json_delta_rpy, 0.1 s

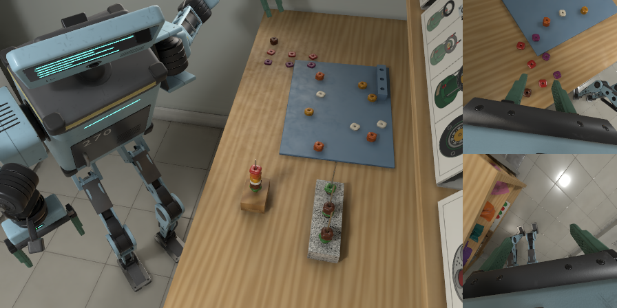R 431 -291 242, 0 0 -100, 0 -100 0, 110. L -28 781 167, 58 -3 -81, -6 -100 0, 48. Base. Camera 1048 -246 1055, -53 38 -76, 62 78 -4

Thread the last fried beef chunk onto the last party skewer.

{"left": {"position": {"x": -6.2, "y": 5.2, "z": -21.4}, "rotation": {"roll": 0.0, "pitch": 0.1, "yaw": -0.7}}}
